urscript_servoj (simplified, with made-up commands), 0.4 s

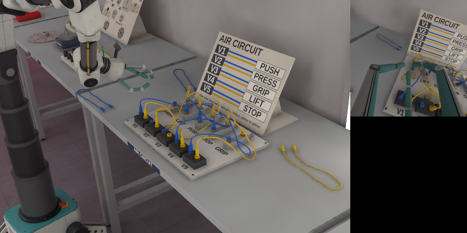R joints -24 106 -49 132 -52 -55 -113, 406 -394 167, 84 -3 -54, -16 -97 -21, 23, tips 0 -18 199, 15 9 200, -16 9 200. Torso joints 519. Base. Camera -545 -1766 902, 54 69 -48, 76 -64 -7
servoj([-0.4137, 1.8562, -0.8553, 2.3073, -0.9099, -0.9571, -1.9778])
rq_move(221)
set_thumb([0.000, -0.018, 0.199])
set_index([0.015, 0.009, 0.200])
set_middle([-0.016, 0.009, 0.200])
set_torso([0.519])
set_base([0.000, 0.000, 0.0000])

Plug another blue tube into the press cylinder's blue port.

servoj([-0.2905, 1.9277, -0.6855, 2.1135, -1.0921, -0.3520, -1.6727])
rq_move(222)
set_middle([-0.015, 0.009, 0.200])
set_base([0.000, 0.000, 0.0001])
